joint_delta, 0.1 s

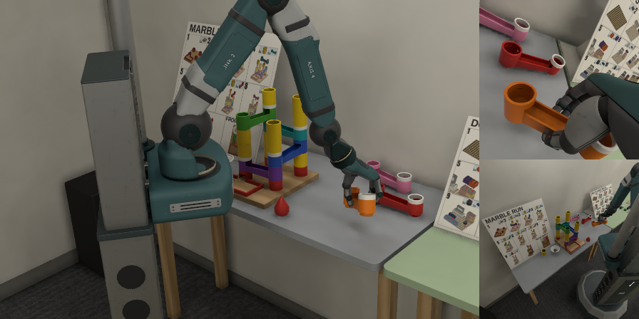R joints -4 30 136 -17 8, 482 47 87, -9 8 -99, 99 -5 -9, 25, tips 15 27 124, 21 67 125, 4 68 125. Torso joints 605. Base. Camera -5 -1346 855, 12 91 -40, 99 -16 -6

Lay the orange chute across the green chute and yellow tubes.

R452455484616372485t501514496i500490497m501496498 B500500500
